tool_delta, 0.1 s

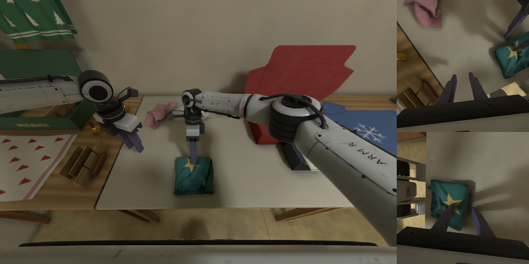R -20 520 295, 0 92 -38, 0 38 92, 55. L -246 432 287, 0 100 -1, 94 0 -35, 37. Base. Head 0 50. Camera 552, 0 77 64, 100 0 0

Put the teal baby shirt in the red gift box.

R500500501500500500497 B500500500 E500500
